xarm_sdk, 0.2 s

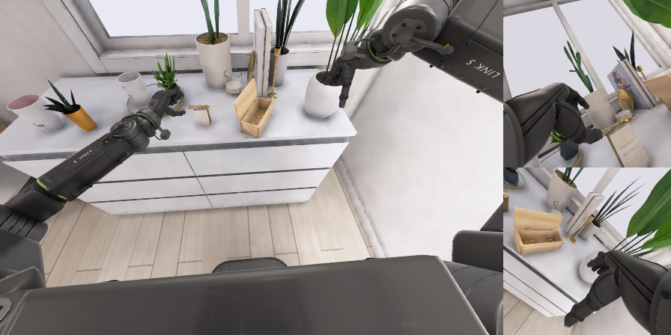R 510 -250 235, 0 0 -100, 100 0 0, 81, tips 13 -10 103, 18 89 104, 3 90 105, -11 90 102, -24 88 86. L 644 195 130, 67 -46 -59, -62 9 -78, 27, tips 13 -12 105, 13 -67 106, 5 -36 63, -9 -34 56, -18 -33 50. Camera 124 -5 484, 56 -4 -83, -7 -100 0
right.set_servo_cartesian([510.4, -249.9, 234.9, -179.9, -0.1, 89.9])
right.set_gripper_position(850)
right.move_thumb(12.5, -10.3, 103.3)
right.move_index(17.8, 89.0, 104.3)
right.move_middle(3.3, 89.6, 105.3)
right.move_ring(-10.6, 89.9, 102.2)
right.move_little(-23.7, 87.8, 85.8)
left.set_servo_cartesian([644.4, 195.3, 129.9, -126.9, -12.8, -115.1])
left.set_gripper_position(283)
left.move_thumb(12.9, -12.2, 104.9)
left.move_index(13.0, -67.1, 105.7)
left.move_middle(5.0, -36.3, 62.6)
left.move_ring(-8.5, -33.6, 55.8)
left.move_little(-18.2, -32.9, 50.2)

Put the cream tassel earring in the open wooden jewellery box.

right.set_servo_cartesian([510.4, -249.9, 234.8, -179.9, -0.1, 89.9])
left.set_servo_cartesian([662.4, 208.1, 108.3, -115.7, -13.0, -120.1])
left.set_gripper_position(288)
left.move_thumb(13.0, -12.2, 104.9)
left.move_index(12.8, -67.7, 105.5)
left.move_middle(5.0, -36.3, 63.1)
left.move_ring(-8.6, -34.4, 55.4)
left.move_little(-17.8, -32.9, 50.9)
